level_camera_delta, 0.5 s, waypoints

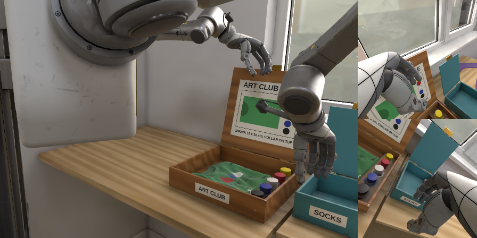R 306 294 665, 0 100 0, 75 0 66, 49, tips 13 18 134, 25 84 135, 7 83 135, -11 84 131. L 269 86 1015, 33 87 -37, -87 12 -48, 41, tips 14 -22 134, 24 -79 135, 7 -80 135, -11 -80 132. Base. Camera 471, 1 25 97, 100 -2 0

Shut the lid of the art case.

R500500500500500500501t500500500i500500500m500500500r500500500 L525441572467452505500t500500500m500500500r500500500 B500500500
